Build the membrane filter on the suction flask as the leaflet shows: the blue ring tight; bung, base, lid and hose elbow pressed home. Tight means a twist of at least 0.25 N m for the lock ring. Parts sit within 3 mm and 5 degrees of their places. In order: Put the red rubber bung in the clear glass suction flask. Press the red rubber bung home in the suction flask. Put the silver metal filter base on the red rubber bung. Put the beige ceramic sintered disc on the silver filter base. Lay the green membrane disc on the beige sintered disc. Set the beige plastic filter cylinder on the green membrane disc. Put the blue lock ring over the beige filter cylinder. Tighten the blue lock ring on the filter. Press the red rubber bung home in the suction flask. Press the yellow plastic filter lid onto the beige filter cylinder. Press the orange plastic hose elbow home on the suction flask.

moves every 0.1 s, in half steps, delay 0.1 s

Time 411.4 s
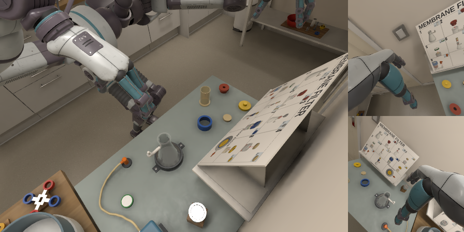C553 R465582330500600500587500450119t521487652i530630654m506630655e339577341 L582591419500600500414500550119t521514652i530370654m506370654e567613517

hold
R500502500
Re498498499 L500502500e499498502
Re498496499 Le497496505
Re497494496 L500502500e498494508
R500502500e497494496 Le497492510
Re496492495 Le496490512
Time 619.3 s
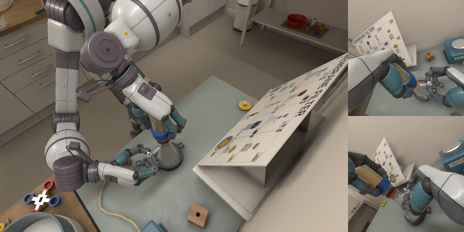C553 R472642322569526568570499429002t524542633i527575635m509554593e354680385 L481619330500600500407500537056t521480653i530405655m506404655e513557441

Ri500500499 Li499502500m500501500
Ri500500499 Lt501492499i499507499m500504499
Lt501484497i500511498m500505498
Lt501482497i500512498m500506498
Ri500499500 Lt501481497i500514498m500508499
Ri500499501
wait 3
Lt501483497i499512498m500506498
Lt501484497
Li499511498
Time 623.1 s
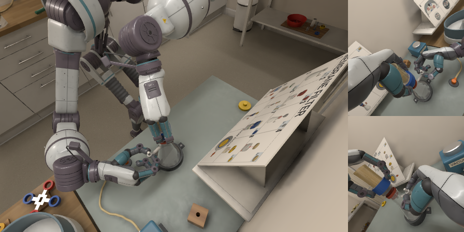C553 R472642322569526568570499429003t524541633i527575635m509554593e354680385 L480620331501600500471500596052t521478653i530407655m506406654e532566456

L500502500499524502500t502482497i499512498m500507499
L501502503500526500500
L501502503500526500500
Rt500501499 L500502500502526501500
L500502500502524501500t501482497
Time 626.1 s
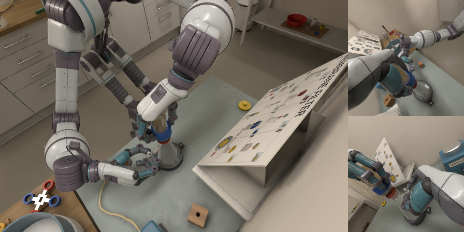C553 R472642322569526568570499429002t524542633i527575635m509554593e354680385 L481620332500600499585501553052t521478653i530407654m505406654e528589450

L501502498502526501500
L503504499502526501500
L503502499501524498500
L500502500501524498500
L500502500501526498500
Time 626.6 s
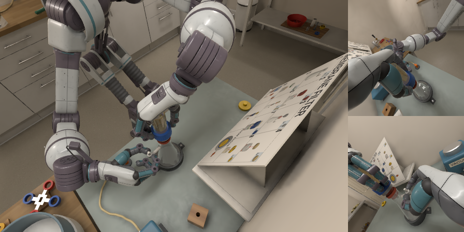C553 R472642322569526568570499429003t525542633i527575635m509554593e354680385 L481620332500600500594501534052t521479653i530407654m505406654e522589444

L501502498501526498500
Rt500502500 L503502499501524498500
hold
Rt499502500 L500502500
hold
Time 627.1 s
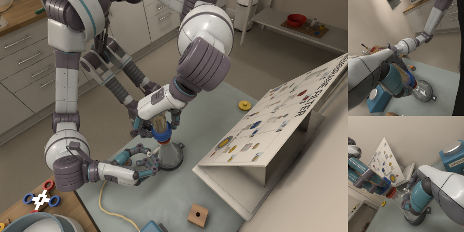C553 R472642322569526568570499429002t525542633i527575635m509554593e354680385 L481620332500600500599500515052t520479653i530407654m505406654e516588439

L500502500500500500500
Rt500501499
hold
Lt500491499i500506499m501503499
Lt500499500i500501500m500501500
Lt500501500i500499500m500499500
hold
Lt500501500i500499500m500499500
Li500499500m500499500
Lt500504500i500495500m500495500
Lt501508500i500491500m500491500
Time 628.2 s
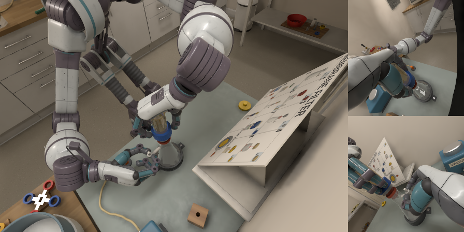C553 R472642322569526568570499429002t524542633i527575635m509554593e354680385 L481620332500600500599500515056t520481653i530405655m505404655e516588439

Lt501507500i500492500m501492500
Lt501504500m501496500
hold
hold
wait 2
L500500500500486500500e520494513
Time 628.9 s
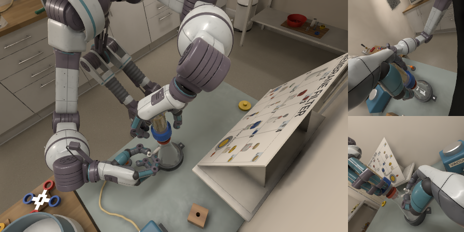C553 R472642322569526568570499429002t524542633i527575635m509554593e354680385 L481620332500600500599500515073t521489653i530396655m506396655e516588439

Rt501501500 L498500499500470500500e539484528
L500500500500460500500e550476538
L500498500499460502500e549468540
L500500500499460502500e546464541
L500500500499460502500e542458541
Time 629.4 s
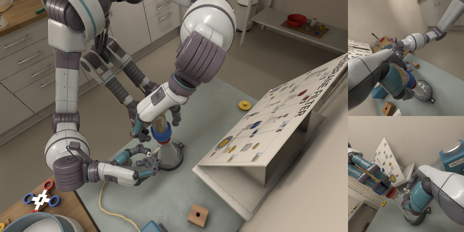C553 R472642322569526568570499429002t525542633i527575635m509554593e354681384 L481620332500600500590499543073t521489653i530396655m506396655e526581448

L497498501499460502500e536452538
L499500502499460502500
Rt499500500 L497502501499460502500
L498498499497460501500e523464528
L498500499498460499500
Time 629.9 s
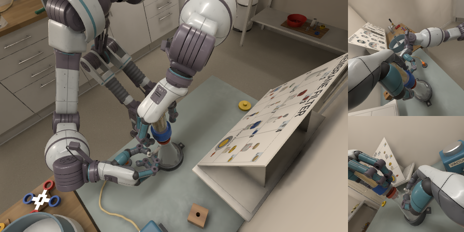C553 R472642322569526568570499429002t524542633i527575635m509554593e354681384 L481620332500600501573500569073t521489653i530396655m506396655e532574454

L500498500498460499500
L498498499499462502500
L500498500499462502500e508468515
L500498500500460500500e507480513
L498500499498460499500e505490507
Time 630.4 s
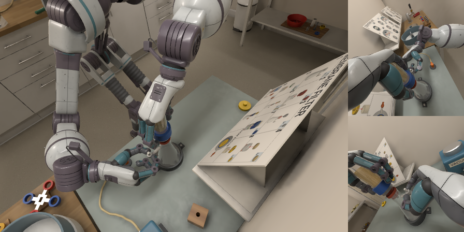C553 R472642322569526568570499429003t524541633i527575635m509554593e354681384 L481620332500600500545500589073t521489653i530396655m506396655e535564459

Rt500501499 L498500499498462499500e505496507
L498500499498462499500
L500500500500460500500e497486501
L498500499500460500500e496498495
L498502499500460500500
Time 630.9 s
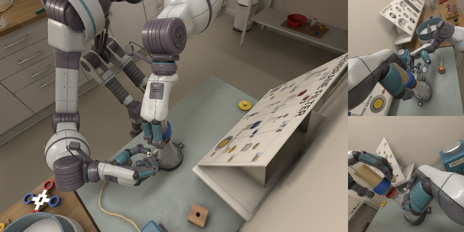C553 R472642322569526568570499429002t524542633i527575635m509554593e354680385 L480620332500600500512500599073t521489653i530396655m506396655e535560461

Rt501501500 L499500497499462497500e491498491
L501498498499462497500
L498502499500460500500
L500500500500460500500e484498483
L498500499501460498500e485516478
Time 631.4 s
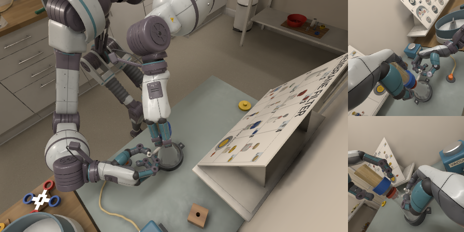C553 R472642322569526568570499429002t524542633i527575635m509554593e354681384 L480620331499600500478500597073t521489653i530396655m506396655e533560458

L498502499501462498500
L498502499501462498500
L500502500501460498500
Rt500501500 L498500499501460498500
L498502499501460498500e467482473
